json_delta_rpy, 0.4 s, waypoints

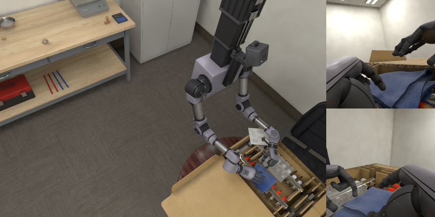R 595 -53 149, 8 66 -74, 89 29 35, 65, tips 21 34 125, 26 102 125, 5 127 121, -19 131 110, -43 116 93. L 613 75 109, 18 -61 -77, -80 36 -47, 28, tips 15 -16 125, 23 -75 126, 5 -43 74, -11 -40 66, -27 -37 59. Base. Camera 689 -1030 1735, -44 38 -82, 57 82 8

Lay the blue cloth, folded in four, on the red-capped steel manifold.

{"right": {"position": {"x": 0.1, "y": 0.0, "z": 0.0}, "thumb": {"thumb_x": 0.1, "thumb_y": -0.1, "thumb_z": 0.0}, "index": {"index_x": -0.3, "index_y": 0.2, "index_z": -0.1}, "little": {"little_x": 0.0, "little_y": 1.1, "little_z": -1.1}}, "left": {"position": {"x": 6.9, "y": -7.6, "z": 0.9}, "grip": 0.29, "thumb": {"thumb_x": 0.0, "thumb_y": -1.4, "thumb_z": 0.0}, "index": {"index_x": 0.0, "index_y": -0.5, "index_z": 0.1}, "middle": {"middle_x": 0.0, "middle_y": 0.0, "middle_z": 1.0}, "ring": {"ring_x": 0.0, "ring_y": 0.0, "ring_z": 0.5}, "little": {"little_x": -0.1, "little_y": 0.4, "little_z": -0.4}}, "base": {"forward": 0.0, "left": -0.2, "turn_left": 0.0}}
